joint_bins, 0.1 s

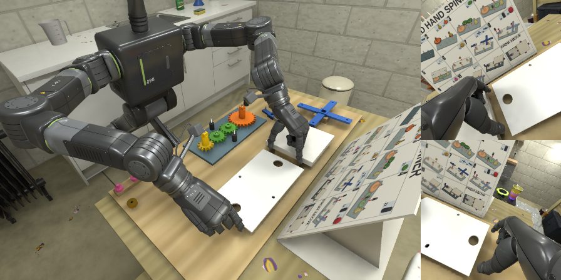R joints 108 48 -103 76 -86 44 -146, 676 -261 55, 0 33 -95, 100 1 0, 53, tips 15 0 125, 15 92 126, 6 44 74, -10 40 66, -22 39 59. L joints 107 14 -100 70 70 -61 66, 675 10 55, 0 -12 -99, -100 0 0, 55, tips 15 1 125, 15 -93 127, 6 -44 74, -10 -40 66, -21 -39 59. Torso joints 180. Base. Camera 879 -467 519, -57 52 -64, 72 69 -8

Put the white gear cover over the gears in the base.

126 128 128 127 127 126 128 145 128 128 128 128 129 128 128 128 128 129 128 128 128 128 128 126 128 128 128 126 129 129 145 128 127 128 128 126 128 128 128 128 128 128 128 128 128 128 128 128 128 128
